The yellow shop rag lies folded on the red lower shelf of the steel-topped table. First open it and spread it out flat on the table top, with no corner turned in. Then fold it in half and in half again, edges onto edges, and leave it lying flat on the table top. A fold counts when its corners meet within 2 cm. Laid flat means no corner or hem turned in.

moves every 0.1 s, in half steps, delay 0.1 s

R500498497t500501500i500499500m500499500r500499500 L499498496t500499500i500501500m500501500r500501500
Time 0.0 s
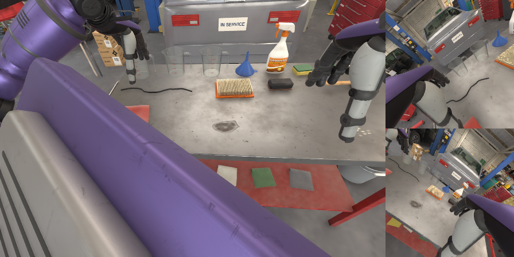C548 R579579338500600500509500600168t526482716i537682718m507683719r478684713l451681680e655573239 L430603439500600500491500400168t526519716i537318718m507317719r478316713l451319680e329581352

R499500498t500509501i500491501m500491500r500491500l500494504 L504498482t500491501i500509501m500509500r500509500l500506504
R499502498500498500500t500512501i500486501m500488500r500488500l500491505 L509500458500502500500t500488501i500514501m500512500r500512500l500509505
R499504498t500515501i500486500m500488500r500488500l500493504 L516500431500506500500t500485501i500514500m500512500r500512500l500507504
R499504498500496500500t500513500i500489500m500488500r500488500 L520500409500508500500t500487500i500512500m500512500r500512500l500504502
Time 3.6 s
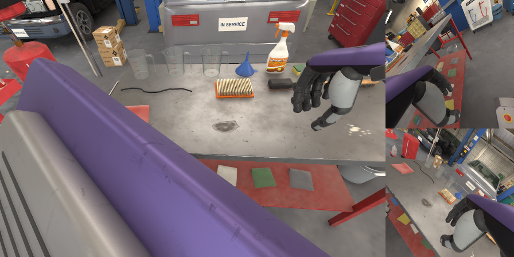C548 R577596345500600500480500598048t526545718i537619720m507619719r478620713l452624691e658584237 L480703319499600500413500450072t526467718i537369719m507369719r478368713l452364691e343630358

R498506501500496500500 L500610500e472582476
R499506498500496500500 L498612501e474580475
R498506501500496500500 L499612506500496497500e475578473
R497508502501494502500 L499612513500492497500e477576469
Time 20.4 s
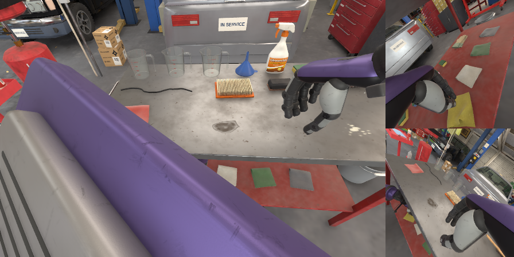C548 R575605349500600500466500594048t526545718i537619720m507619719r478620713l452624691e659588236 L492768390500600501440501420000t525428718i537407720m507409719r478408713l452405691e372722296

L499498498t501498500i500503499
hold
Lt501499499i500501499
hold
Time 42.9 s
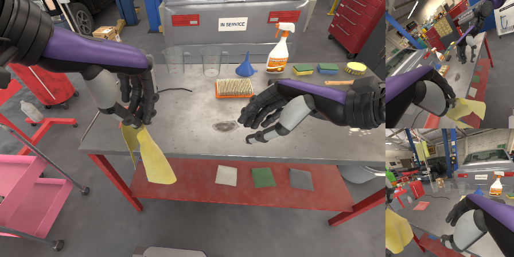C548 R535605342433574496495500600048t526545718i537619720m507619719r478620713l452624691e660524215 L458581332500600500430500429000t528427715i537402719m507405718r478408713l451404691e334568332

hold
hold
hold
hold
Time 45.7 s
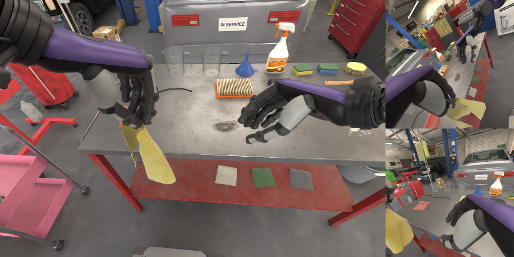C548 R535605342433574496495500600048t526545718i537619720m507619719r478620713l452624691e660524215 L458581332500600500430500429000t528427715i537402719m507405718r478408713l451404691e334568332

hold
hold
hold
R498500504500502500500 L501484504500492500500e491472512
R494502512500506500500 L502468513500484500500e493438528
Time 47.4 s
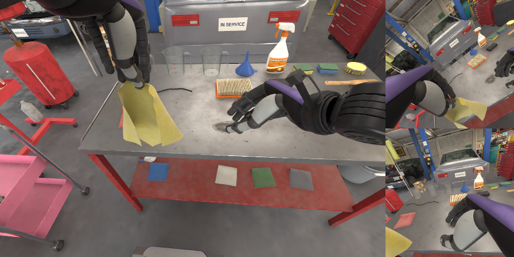C548 R525609354432572516529506595048t526545718i537619720m507619719r478620713l452624691e656541227 L460564351498600503494502400000t527427715i537403719m507405718r478408713l451404691e346503347

R471508504494518505500 L503496528505464504500e538418492
R470508507495518506500 L503496528505464504500e543422488
R470508507496518505500 L503496528505466504500e548426484
R472508506495520504500 L503496528505466504500e549428482
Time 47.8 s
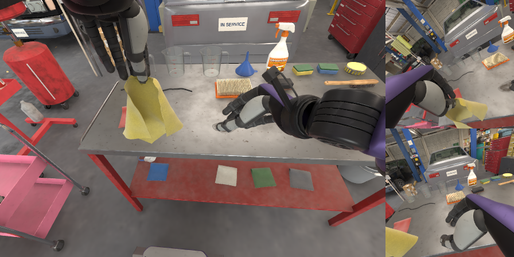C548 R520610357432570524543511590048t526545718i537619720m507619719r478620713l452624691e652552234 L460564358496600504522505403000t527427715i537403719m507405718r478408713l451404691e356484345

R472506506495520504500 L503496528505466504500e553430478
R470506507494518505500 L505496526505466504500e561436475
R468508507494518505500e455552560 L505496526505466504500e564442473
R469508508495518504500 L504496529505466504500e566448471
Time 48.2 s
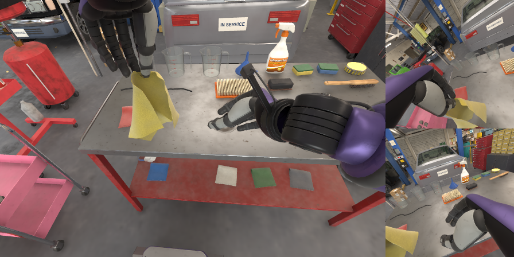C548 R514611360435568533558517580048t526545718i537619720m507619719r478620713l452624691e645564242 L460564366492600505551509414000t527427715i537403719m507405718r478408713l451404691e368467340

R470506507495518504500 L501496529507466502500e564464475
R469508505494518505500 L503496528507466502500
R468508507495518504500 L503496528507466502500e543552515
R469508508495518504500 L503500530504466502500e534586530
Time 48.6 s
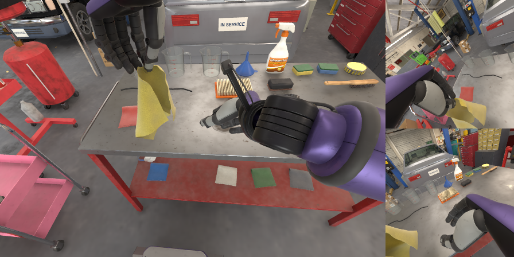C548 R508613362437567540568523569048t526545718i537619720m507619719r478620713l452624691e635574251 L460564373488599506573512432000t526427715i537403719m507405718r478408713l451404691e381458334

R469508508494518505500 L501504532504466502500
R469506508494518505500 L501506529506466501500e551538502
R472504506495518504500 L504502522507468502500e556512488
R475504503497516502500 L501500519507472502500e557506486
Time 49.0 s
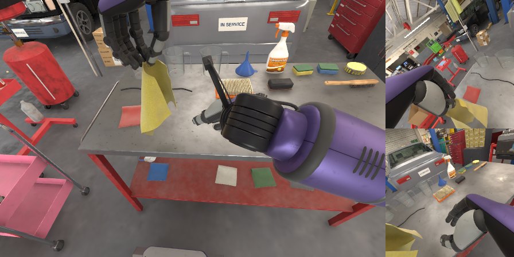C548 R502615365441567546577528557048t526545718i537619720m507619719r478620713l452624691e623584260 L461564380485599504588515456000t526427715i537403719m507405718r478408713l451404691e389468337

R479504505497512502500 L501500519506478501500e546510488
R481504504496508501500 L499498516504486499500e532512493
R491502502497504500500 L499496506504494499500e520512497
L500498497
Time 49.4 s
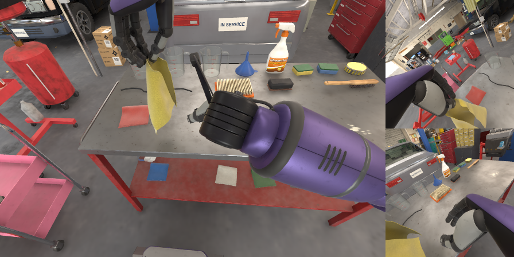C548 R498616367445567550582531548048t526545718i537619720m507619719r478620713l452624691e614590266 L461564385483598503595517474000t526427715i537403719m507405718r478408713l451404691e398467333

R498498494
hold
R499500498500500500500
hold
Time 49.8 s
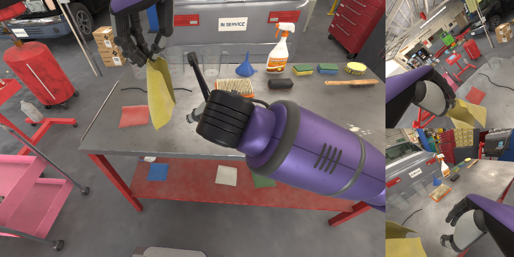C548 R498616367446567550582531548048t526545718i537619720m507619719r478620713l452624691e613591267 L461564385483598505595518474000t526427715i537403719m507405718r478408713l451404691e399466333

hold
hold
L499498496
hold
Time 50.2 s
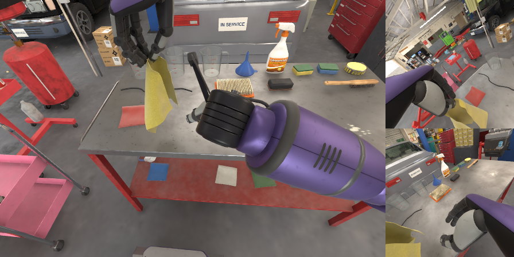C548 R498616367446567550582531548048t526545718i537619720m507619719r478620713l452624691e613591267 L461564385483598505595517474000t526427715i537403719m507405718r478408713l451404691e398466333

hold
hold
hold
hold
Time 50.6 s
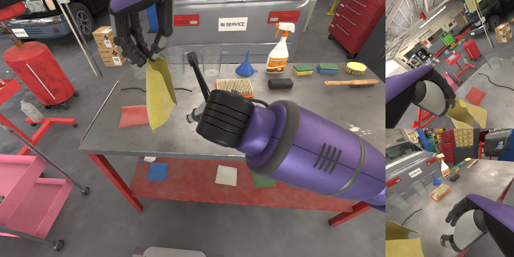C548 R498616367446567550582531548048t526545718i537619720m507619719r478620713l452624691e613591267 L461564385483598505595517474000t526427715i537403719m507405718r478408713l451404691e398466333

hold
hold
hold
hold
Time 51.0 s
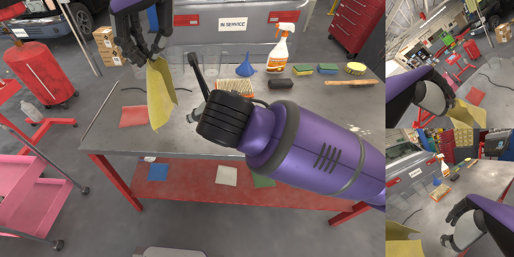C548 R498616367446567550582531548048t526545718i537619720m507619719r478620713l452624691e613591267 L461564385483598505595517474000t526427715i537403719m507405718r478408713l451404691e398466333

hold
hold
hold
hold
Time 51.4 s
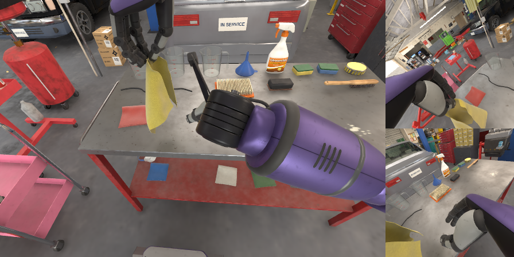C548 R498616367446567550582531548048t526545718i537619720m507619719r478620713l452624691e613591267 L461564385483598505595517474000t526427715i537403719m507405718r478408713l451404691e398466333

hold
hold
hold
hold
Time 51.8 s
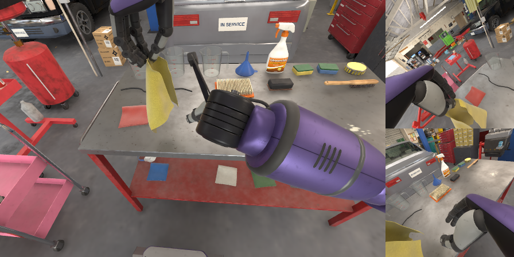C548 R498616367446567550582531548048t526545718i537619720m507619719r478620713l452624691e613591267 L461564385483598505595517474000t526427715i537403719m507405718r478408713l451404691e398466333

hold
hold
hold
hold
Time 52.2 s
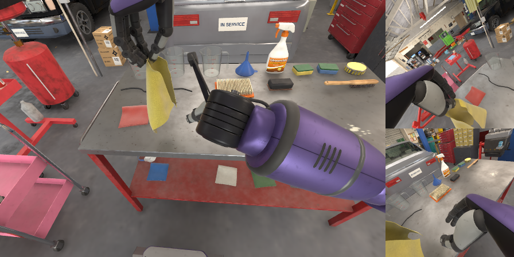C548 R498616367446567550582531548048t526545718i537619720m507619719r478620713l452624691e613591267 L461564385483598505595517474000t526427715i537403719m507405718r478408713l451404691e398466333

hold
hold
hold
hold
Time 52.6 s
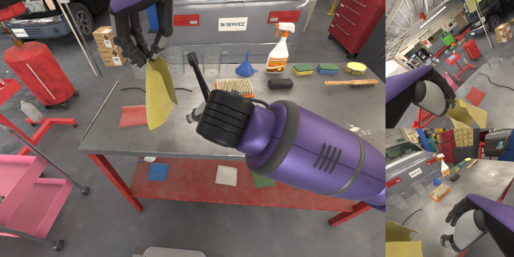C548 R498616367446567550582531548048t526545718i537619720m507619719r478620713l452624691e613591267 L461564385483598505595517474000t526427715i537403719m507405718r478408713l451404691e398466333

hold
hold
hold
hold
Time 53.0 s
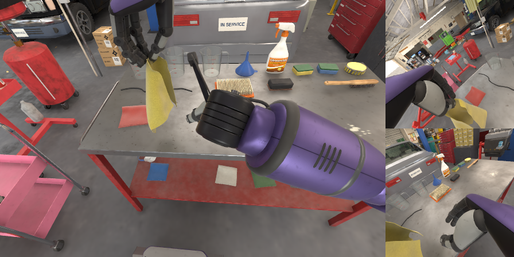C548 R498616367446567550582531548048t526545718i537619720m507619719r478620713l452624691e613591267 L461564385483598505595517474000t526427715i537403719m507405718r478408713l451404691e398466333

hold
hold
hold
hold
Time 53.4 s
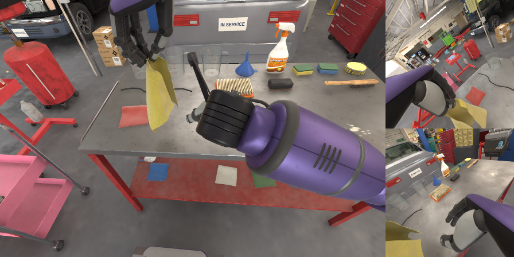C548 R498616367446567550582531548048t526545718i537619720m507619719r478620713l452624691e613591267 L461564385483598505595517474000t526427715i537403719m507405718r478408713l451404691e398466333

hold
hold
R490498510501494502500t500503500i500497500m500498500r500497500l500498500
R481496524500486503500t500506500i500494500m500496500r500495500l500495500
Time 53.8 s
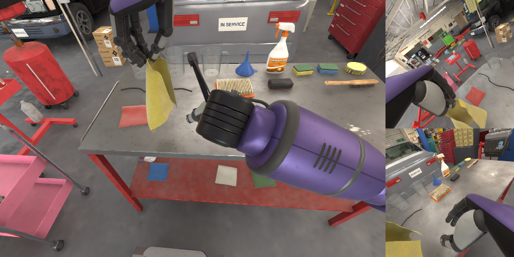C548 R498616367445567550582531548048t526545718i537619720m507619719r478620713l452624691e613591267 L461564385483598505595517474000t526427715i537403719m507405718r478408713l451404691e398466333

R474496539497478502500m500496500r500495500
R469496545497474502500t500505500i500494500m500496500r500495500l500495500e507470527
R467494547500474503500t500504500m500496500r500495500l500495500e504470529
R469492543501478502500t499500500i500499500m500501500e497478530
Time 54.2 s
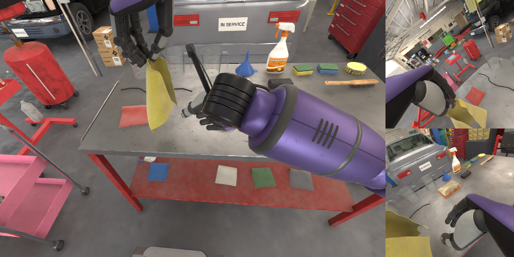C548 R490616375436567538572534560035t527551718i537611720m507614719r478614713l452618691e614587270 L461564385483598505595517474000t526427715i537403719m507405718r478408713l451404691e398466333

R473494535501488502500t500504499i500497499m500499500
R475496526501496502500t500501500i500499500m500498500
R475498523t500504499i500498499m500499500
R475498523t500506498i500497499m500499499
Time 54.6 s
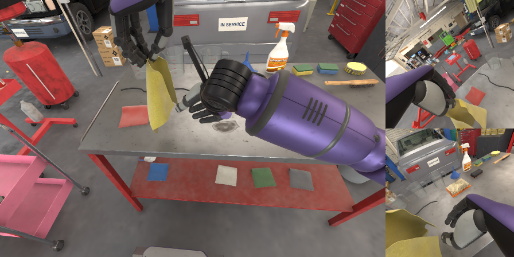C548 R484616383433567531566535567030t527554717i537609719m507612719r478611713l452615691e612584275 L461564385483598505595517474000t526427715i537403719m507405718r478408713l451404691e398466333

R477498522t499500500i500501500m500499500
R478496521t500498501
R481496519
R485494516e478496524
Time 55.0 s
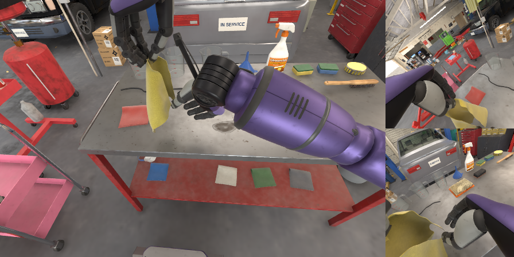C548 R479616388433567532566535566029t526555717i537609719m507611719r478611713l452615691e606586280 L461564385483598505595517474000t526427715i537403719m507405718r478408713l451404691e398466333

R489496508
hold
hold
hold
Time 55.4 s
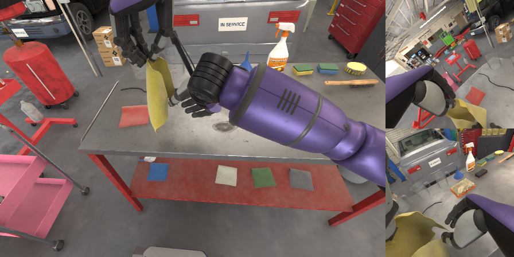C548 R477616390433567532566535566030t526554718i537610719m507611719r478611713l452615691e604585282 L461564385483598505595517474000t526427715i537403719m507405718r478408713l451404691e398466333

R500498497
hold
hold
R498496501t500505500i500496500m500496500r500495500l500495500
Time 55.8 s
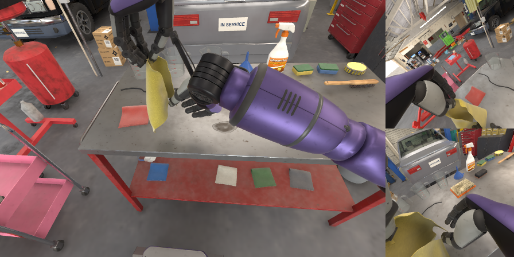C548 R477616390433566533566535566030t526554718i537610719m507611719r478611713l452615691e604585282 L461564385483598505595517474000t526427715i537403719m507405718r478408713l451404691e398466333

R499494506
R498494507t500505500i500496500m500496500r500495500l500495500
R496496505t500504500i500496500m500496500r500495500l500495500
R497496502t500504500i500496500m500496500r500495500l500495500
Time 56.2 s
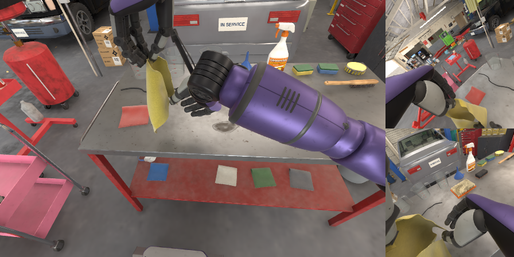C548 R477615391433567533566535566021t527559718i537606719m507607719r478606713l452610691e604585283 L461564385483598505595517474000t526427715i537403719m507405718r478408713l451404691e398466333

Rt500504500i500495500m500496500r500495500l500495500
R499496498t500504500i500495500m500496500r500495500l500495500
Rt499504500i500495500m500496500r500495500l500495500
Rt499504500i500495500m500496500r500495500l500495500
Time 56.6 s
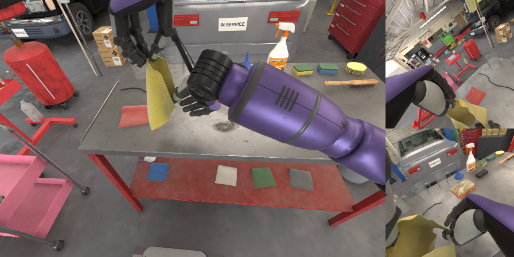C548 R477615392433567533566535566010t527564718i537600719m507601719r478599713l451603691e603585283 L461564385483598505595517474000t526427715i537403719m507405718r478408713l451404691e398466333

Rt500505500i500495500m500496500r500495500l500495500 Lm500505498
Rt500505500i500495500m500496500r500496500l501495500
Rt500505500i500495500m500495500r500495500l501495500
Rt500506500i500494500m500495500r500495500l500495500
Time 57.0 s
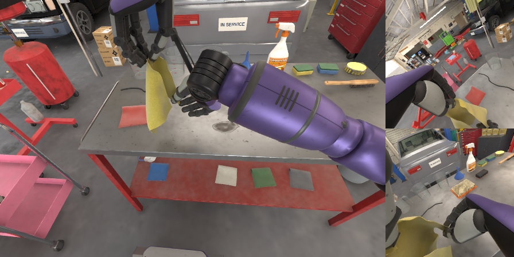C548 R477615392433566533566535566001t526568718i537595720m507597719r478593713l452596691e603585283 L461564385483598505595517474000t526427715i537403719m507405718r478408713l451404691e398466333

R500498497t500502499i500492499m500495500l500496500
Ri500496499m500494500
Rm500493499
Rt500512497i500494498m500498498
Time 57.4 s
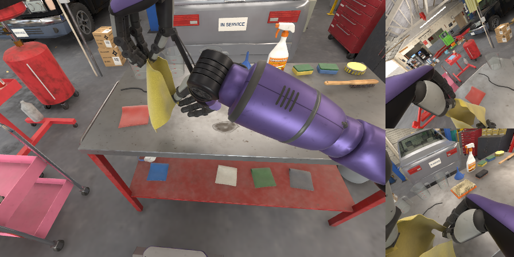C548 R477615392433566533566535566001t526565719i537591721m507593720r478589713l452592691e603585283 L461564385483598505595517474000t526427715i537403719m507405718r478408713l451404691e398466333

Rt501521494i499488496m500498497
Rt502530490i498483494m500496496
Rt502531489i498483493m500493496
hold
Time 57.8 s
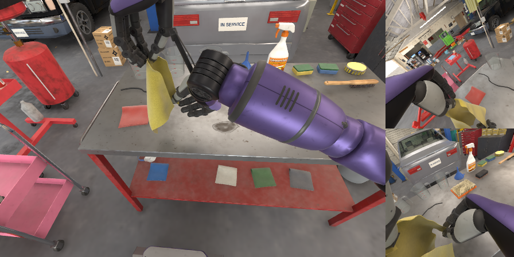C548 R477615392433566533566535566000t527567719i537592721m507594720r478588713l452591691e603585283 L461564385483598505595517474000t526427715i537403719m507405718r478408713l451404691e398466333

hold
hold
hold
Ri498482494
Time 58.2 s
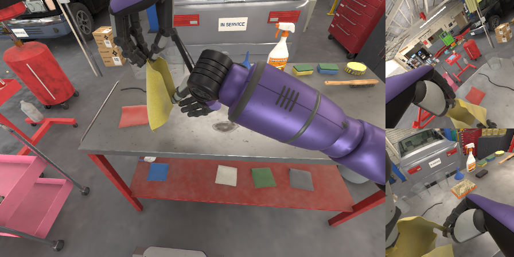C548 R477615392433566533566535566000t526567719i537592720m506594720r478588713l452591691e603585283 L461564385483598505595517474000t526427715i537403719m507405718r478408713l451404691e398466333

hold
hold
Rm501492497
hold
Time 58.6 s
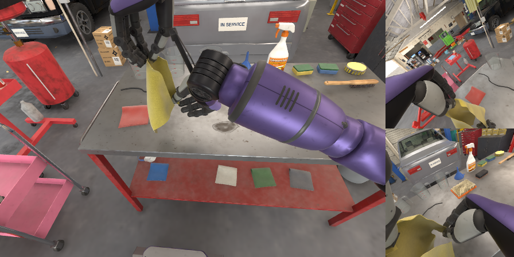C548 R477615392433566533566535566000t526567719i537592721m506594719r478588713l452591691e603585283 L461564385483598505595517474000t526427715i537403719m507405718r478408713l451404691e398466333

hold
hold
hold
hold
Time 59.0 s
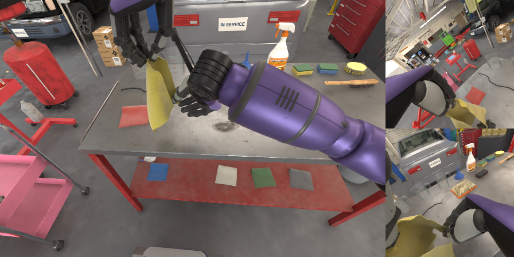C548 R477615392433566533566535566000t526567719i537592721m507594720r478588713l452591691e603585283 L461564385483598505595517474000t526427715i537403719m507405718r478408713l451404691e398466333

hold
hold
hold
hold
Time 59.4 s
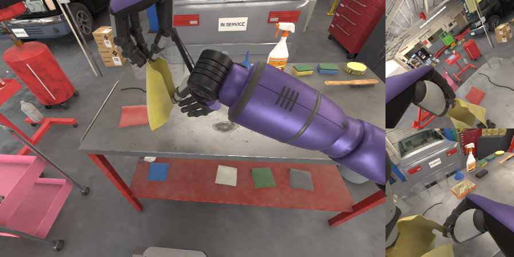C548 R477615392433566533566535566000t526567719i537592721m507594720r478588713l452591691e603585283 L461564385483598505595517474000t526427715i537403719m507405718r478408713l451404691e398466333

hold
hold
hold
hold
hold
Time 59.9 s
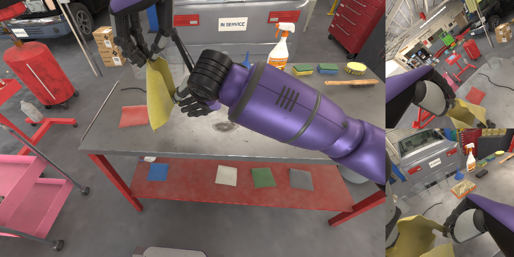C548 R477615392433566533566535566000t526567719i537592721m507594720r478588713l452591691e603585283 L461564385483598505595517474000t526427715i537403719m507405718r478408713l451404691e398466333

hold
hold
hold
hold
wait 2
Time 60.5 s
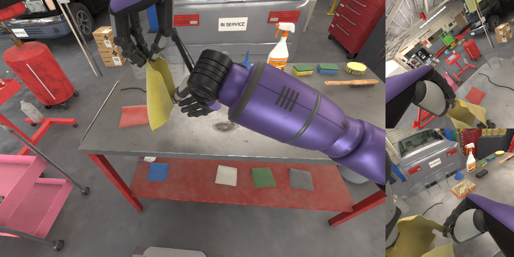C548 R477615392433566533566535566000t526567719i537592721m507594720r478588713l452591691e603585283 L461564385483598505595517474000t526427715i537403719m507405718r478408713l451404691e398466333

hold
hold
hold
R510490493502492496500 L501500492499508498500e500524510
R521482487501484492500 L501500484499516498500e486526515
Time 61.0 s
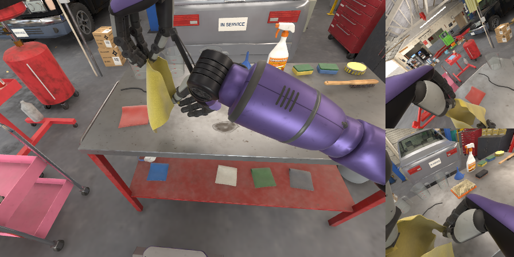C548 R477615392433567532566534567000t526567719i537592721m507594720r478588713l452591691e603585283 L461564385483598505595517473000t526427715i537403719m507405718r478408713l451404691e398466333

R533472483501478487500 L501500477499526498500e471526519
R540466480500472483500 L503500473498532497500e462530523
R543464478500468483500 L504502472498534497500e458532524
R543462478500466483500 L504502475498534497500
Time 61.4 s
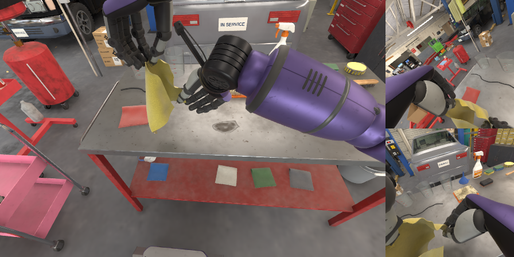C548 R485609388436574521556527578000t526567719i537592721m507594720r478588713l452591691e612577283 L462565381486599507587515453000t526427715i537403719m507405718r478408713l451404691e390468336

R545464480501466482500 L505504474496534495500e465494506
R543462478501468482500 L504502472495534496500e470466493
R543464471500468483500 L503502468496534498500e470470493
R540464466500468483500 L504502465496534498500e464490502
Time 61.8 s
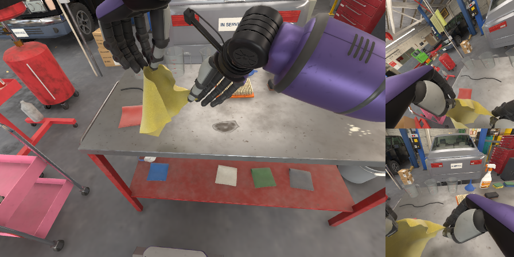C548 R494602383443582507539519590000t526568719i537592721m507594720r478588713l452591691e623563281 L463566376491599509571513430000t526427715i537403719m507405718r478408713l451404691e381463336

R539466462501468482500 L506510461495534496500e462504508
R538468457501470482500 L508516457493536498500
R535470447500470483500 L508520450493536498500
R533470441499470486500 L508522444493534498500
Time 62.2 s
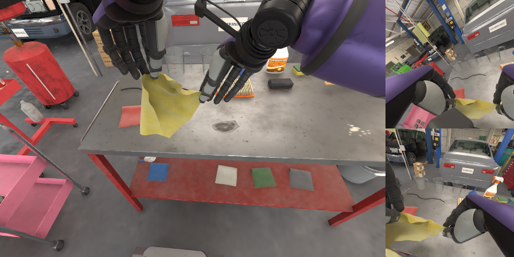C548 R504596373455589496519514597000t526568719i537592721m507594720r478588713l452591691e632552277 L465569368495600508548510413000t527427715i537403719m507405718r478408713l451404691e374459336

R534470438499472486500 L508526444493534498500
R533472436498472484500 L510526443492534496500e458544521
R531474437499470481500 L508526444490534497500
R529474439497470482500e515464494 L508528444492534499500
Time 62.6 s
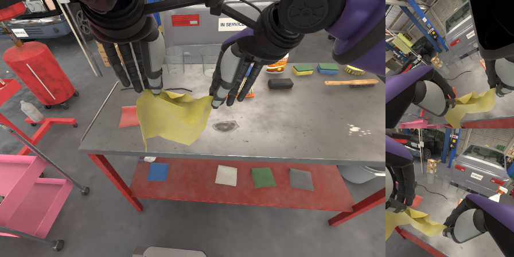C548 R512590360468594489499511599000t527568718i537593721m507594720r478588713l452591691e639544271 L467575356498600505522506403000t527427715i537403719m507405718r478408713l451404691e366462338

R529474439497470485500 L510526446493534498500
R529476441497472485500 L509524448493530498500
R523480453498480487500 L506518458493524498500
R515486467497486492500 L504512472495516496500
